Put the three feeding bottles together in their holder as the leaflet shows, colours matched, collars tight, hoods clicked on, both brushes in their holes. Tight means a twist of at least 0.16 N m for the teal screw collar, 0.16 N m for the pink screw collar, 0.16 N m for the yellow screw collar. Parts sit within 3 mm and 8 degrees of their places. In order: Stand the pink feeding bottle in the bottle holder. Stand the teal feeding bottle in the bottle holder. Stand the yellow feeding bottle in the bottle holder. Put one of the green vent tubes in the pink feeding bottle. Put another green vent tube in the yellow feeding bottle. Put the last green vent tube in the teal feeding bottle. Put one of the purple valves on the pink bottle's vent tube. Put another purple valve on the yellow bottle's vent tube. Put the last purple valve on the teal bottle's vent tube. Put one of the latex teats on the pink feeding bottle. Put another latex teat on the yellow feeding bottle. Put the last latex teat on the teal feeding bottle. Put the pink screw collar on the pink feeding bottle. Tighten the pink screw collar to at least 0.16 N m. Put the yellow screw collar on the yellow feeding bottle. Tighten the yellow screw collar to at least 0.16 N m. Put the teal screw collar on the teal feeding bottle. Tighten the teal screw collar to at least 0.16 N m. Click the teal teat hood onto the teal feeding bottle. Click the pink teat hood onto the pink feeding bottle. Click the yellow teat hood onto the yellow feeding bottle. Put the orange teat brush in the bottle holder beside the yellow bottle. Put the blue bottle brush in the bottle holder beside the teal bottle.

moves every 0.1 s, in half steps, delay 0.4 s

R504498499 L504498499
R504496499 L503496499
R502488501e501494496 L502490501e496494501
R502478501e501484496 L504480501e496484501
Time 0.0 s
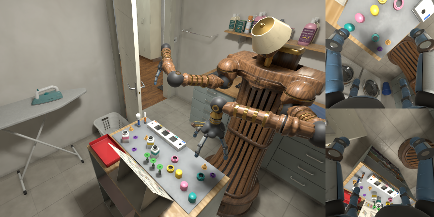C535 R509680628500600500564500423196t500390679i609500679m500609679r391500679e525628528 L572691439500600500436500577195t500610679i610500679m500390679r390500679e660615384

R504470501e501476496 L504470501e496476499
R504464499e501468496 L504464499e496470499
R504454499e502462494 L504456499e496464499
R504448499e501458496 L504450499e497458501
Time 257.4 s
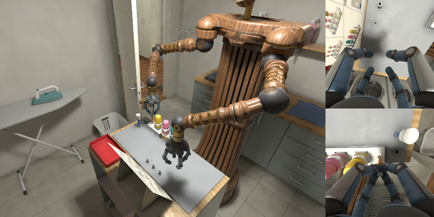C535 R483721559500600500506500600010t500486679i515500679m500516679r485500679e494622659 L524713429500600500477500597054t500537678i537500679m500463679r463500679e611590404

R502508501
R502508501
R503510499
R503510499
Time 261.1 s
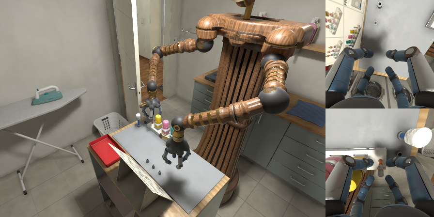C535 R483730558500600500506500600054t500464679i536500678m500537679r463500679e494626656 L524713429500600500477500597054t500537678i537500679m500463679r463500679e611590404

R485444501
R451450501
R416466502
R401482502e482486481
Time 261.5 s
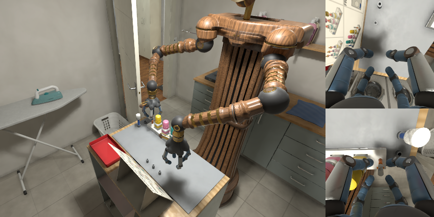C535 R483728558500600500506500600054t500464679i536500678m500537679r463500679e494626657 L524713429500600500477500597054t500537678i537500679m500463679r463500679e611590404

R403494503e482492479
R423504502e483498477
R446508502
R476506502499500502500
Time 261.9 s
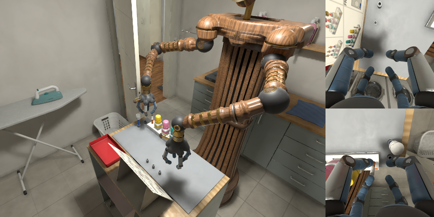C535 R466718558500600500506500600054t500464679i536500678m500537679r463500679e490618656 L524713429500600500477500597054t500537678i537500679m500463679r463500679e611590404

hold
hold
hold
R505520498
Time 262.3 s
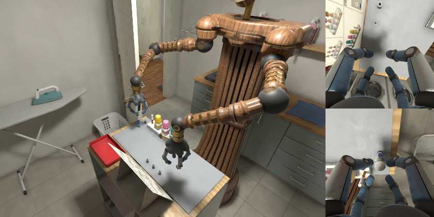C535 R453720559500600500506500600054t500464679i536500678m500537679r463500679e488617652 L524713429501600500477500597054t500537678i537500679m500463679r463500679e611590404

R505540498
R504542499
R503532499
R505516498
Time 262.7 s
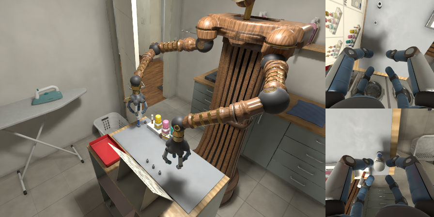C535 R453720559500600500506500600054t500464679i536500678m500537679r463500679e488617653 L524713429500600500477500597054t500537678i537500679m500463679r463500679e611590404

R504504501
hold
hold
Rt500503500i498500501m500497500r503500500
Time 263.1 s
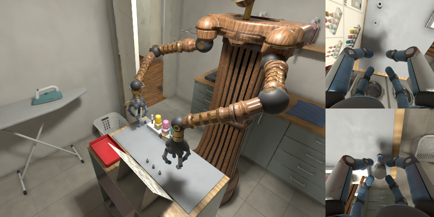C535 R454729558500600500506500600054t500464679i536500678m500537679r463500679e488622650 L524713429501600500477500597054t500537678i537500679m500463679r463500679e611590404

Rt500509500i493500501m500491500r508500500
Rt500512500i489500500m500487500r512500500
Rt500512500i487500500m500487500r512500500
Rt500505500i492500500m500494500r511500500
Rt500500499i494500500m500499499r506500500
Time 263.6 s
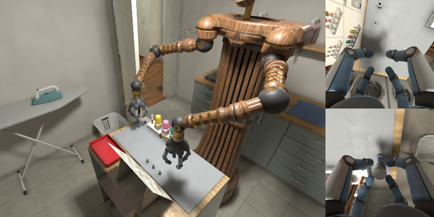C535 R454729559500600500506500600053t500464679i536500679m500537679r463500679e488622651 L524713429500600500477500597054t500537678i537500679m500463679r463500679e611590404

Rt500504497i495500497m500493496r504500497
Rt500509496i489500494m500487494r509500494
Rt500512495i484500491m500482492r515500491
hold
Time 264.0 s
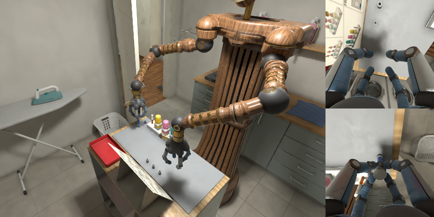C535 R453729559500600500506500600032t500475680i526500680m500526681r474500680e488622651 L524713429500600500477500597054t500537678i537500679m500463679r463500679e611590404

R504492499m500483492
R507468498i485499492
R510442495
R530426481e492474499
R550420467
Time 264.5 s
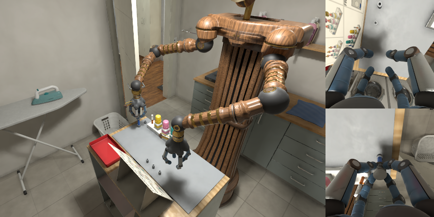C535 R453729559500600500506500600029t500476679i525501679m500525679r475500679e488622651 L524713429500600500477500597054t500537678i537500679m500463679r463500679e611590404

R560424458
R563426455
R563428455
R563430457
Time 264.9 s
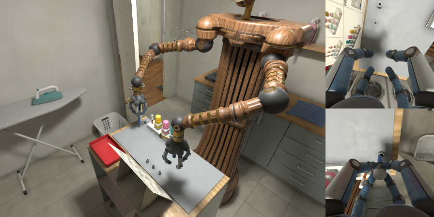C535 R456719557499600500506500600029t500476679i524500679m500525679r475500679e488617652 L524713429501600500477500597054t500537678i537500679m500463679r463500679e611590404

R564432457
R567434456e476486461
R571440451
R577448447
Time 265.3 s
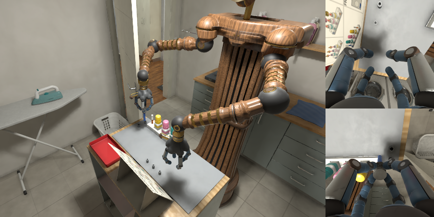C535 R469702547499600500506500600029t500476679i524500679m500525679r475500679e484611649 L524713429500600500477500597054t500537678i537500679m500463679r463500679e611590404

R581462442
R583474441
R585486442
R588494440e478526409
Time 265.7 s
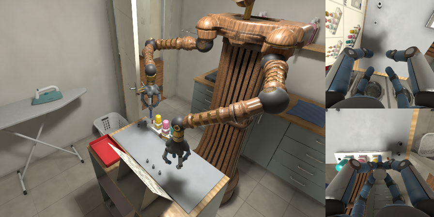C535 R484688538499600500506500600029t500476679i524500679m500525679r475500679e479606641 L524713429501600500477500597054t500537678i537500679m500463679r463500679e611590404

R588498440
R588500440
R588500438
R588504440
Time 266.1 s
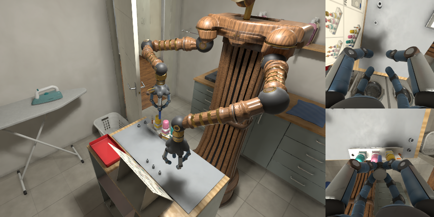C535 R501682525499600500506500600029t500476679i524500679m500525679r475500679e473606624 L524713429501600500477500597054t500537678i537500679m500463679r463500679e611590404

R582524445
R573546452
R555566467e519556441
R537582479
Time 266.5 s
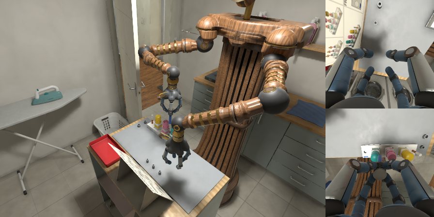C535 R523682509499600500506500600029t500476679i524500679m500525679r475500679e469611595 L524713429501600500477500597054t500537678i537500679m500463679r463500679e611590404

R521594489
R513594494
R507580498
R503560499m501484492
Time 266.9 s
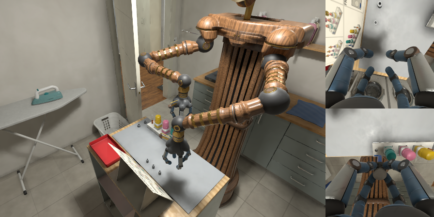C535 R537694500499600501506499600029t500476679i524500679m500525679r475500679e473622580 L524713429500600500477500597054t500537678i537500679m500463679r463500679e611590404

R500536500
R501516503498500499500
R501504503
hold
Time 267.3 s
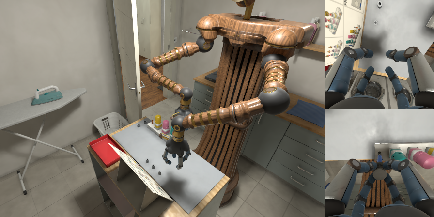C535 R539712498500600501506499600029t500476679i524500679m500525679r475500679e476629579 L524713429500600500477500597054t500537678i537500679m500463679r463500679e611590404

hold
hold
hold
R501500503
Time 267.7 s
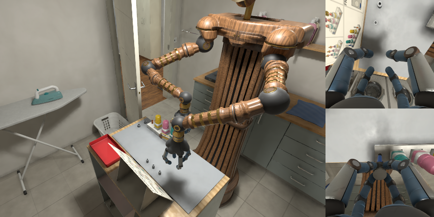C535 R539717498500600500506500600029t500476679i524500679m500525679r475500679e477632580 L524713429500600500477500597054t500537678i537500679m500463679r463500679e611590404

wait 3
R500498500
R498500499
R500504500
R502508501
R502510501
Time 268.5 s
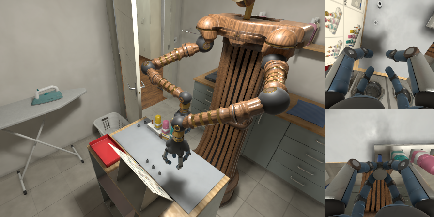C535 R539717498500600500506500600029t500476679i524500679m500525679r475500679e477632580 L524713429500600500477500597054t500537678i537500679m500463679r463500679e611590404

R501508503
R501508503
R501510503
R502512501
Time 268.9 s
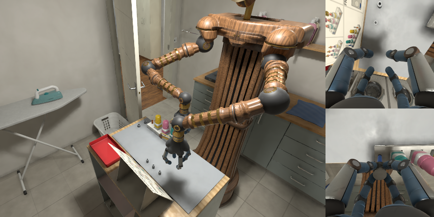C535 R538718498500600500506500600029t500476679i525500679m500525679r475500679e477632580 L524713429500600500477500597054t500537678i537500679m500463679r463500679e611590404

R502510501i484499492m502484493
R502510501
R502510501
R502510501
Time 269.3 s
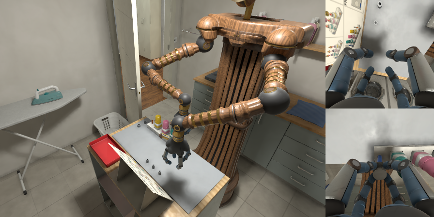C535 R538721498500600500506500600029t500476679i525500679m500525679r475500679e477633580 L524713429500600500477500597054t500537678i537500679m500463679r463500679e611590404

R504508501
R503508503
R501510503
R502510501
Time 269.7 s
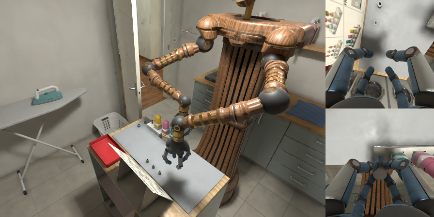C535 R538724498500600500506500600029t500476679i525500679m500525680r476500679e478634580 L524713429500600500477500597054t500537678i537500679m500463679r463500679e611590404

R502510501e504510499
Re504510501
R501498503e499496497
hold
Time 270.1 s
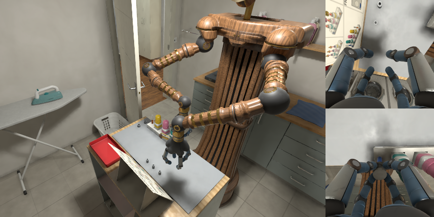C535 R538726498500600500506500600029t500476679i525500679m500525680r476500679e478635580 L524713429500600500477500597054t500537678i537500679m500463679r463500679e611590404

hold
hold
hold
hold
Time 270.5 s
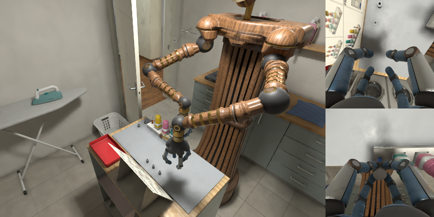C535 R539726498500600500506500600029t500476679i525500679m500525680r476500679e478636580 L524713429500600500477500597054t500537678i537500679m500463679r463500679e611590404

Rt500505498i492500496m500492497r507499497
Rt500499500i499500500m500499500r501500500
Ri501500500m500501500r499500500
Rt500499500i501500500m500502500r498500500
Rt500498499i502500499m500502499r498500499
Rt500497499i503500499m500503499r497500499
Rt500492500i508500500m500508500r492500500
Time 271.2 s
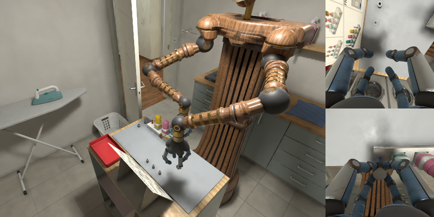C535 R538726498500600500506500600031t500474679i526500680m500525680r475500679e478635580 L524713429500600500477500597054t500537678i537500679m500463679r463500679e611590404

R502498501i508500500m500508500
hold
Rt500498500i502500500
hold
hold
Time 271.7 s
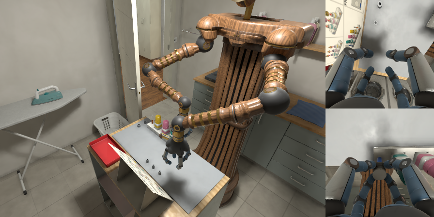C535 R538726498500600500506500600043t500468679i531500679m500531679r469500678e478635580 L524713429500600500477500597054t500537678i537500679m500463679r463500679e611590404

hold
Rm500499500
R502484501
R502458501
R489436500
R469428497
R445438493
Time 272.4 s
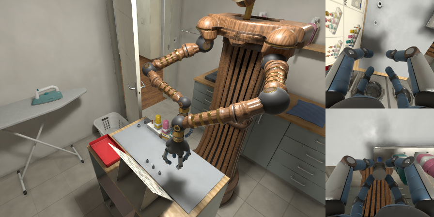C535 R538726498500600500506500600050t500465679i535500679m500535679r465500679e478635580 L524713429500600500477500597054t500537678i537500679m500463679r463500679e611590404

R422462491
R409482488e490476528
R404494489
R406502489
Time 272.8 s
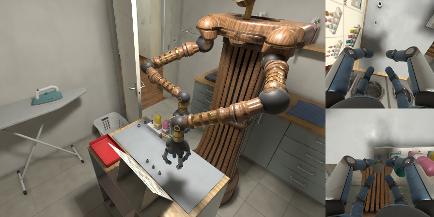C535 R534712497500600500506500600050t500465679i535500679m500534679r465500679e474626583 L524713429500600500477500597054t500537678i537500679m500463679r463500679e611590404

R406506489
R408508490
R408510490
R415512493
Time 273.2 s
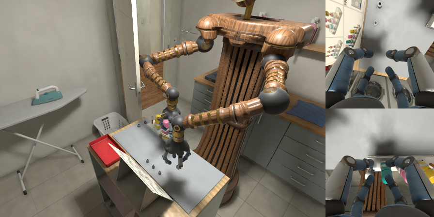C535 R513709494500600500506500600050t500465679i535500679m500534679r465500679e472620589 L524713429500600500477500597054t500537678i537500679m500463679r463500679e611590404

R433510492
R457506495
R484502498
hold
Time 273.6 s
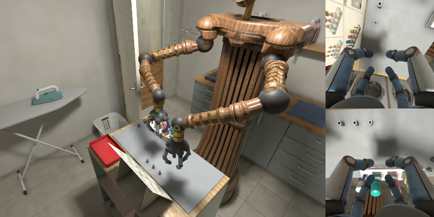C535 R494711492501600500506500600050t500465679i535500679m500534679r465500679e471618591 L524713429500600500477500597054t500537678i537500679m500463679r463500679e611590404

hold
R502498501499500502500
R502498501
hold
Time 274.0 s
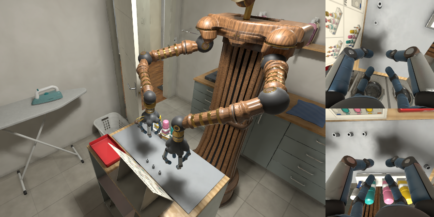C535 R484713491501600500506500600050t500465679i535500679m500534679r465500679e471618592 L524713429500600500477500597054t500537678i537500679m500463679r463500679e611590404

hold
hold
hold
hold
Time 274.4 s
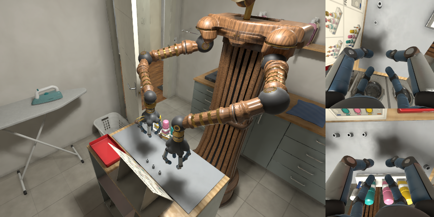C535 R484713491500600500506500600050t500465679i535500679m500534679r465500679e471617592 L524713429500600500477500597054t500537678i537500679m500463679r463500679e611590404

hold
hold
hold
hold
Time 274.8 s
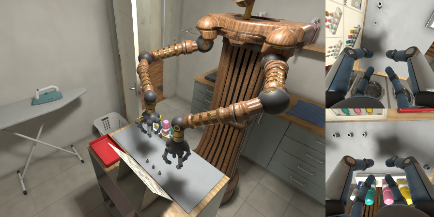C535 R484713491500600500506500600050t500465679i535500679m500534679r465500679e471617592 L524713429500600500477500597054t500537678i537500679m500463679r463500679e611590404

hold
hold
hold
hold
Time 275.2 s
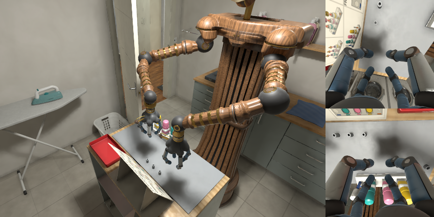C535 R484713491500600500506500600050t500465679i535500679m500534679r465500679e471617592 L524713429500600500477500597054t500537678i537500679m500463679r463500679e611590404

done
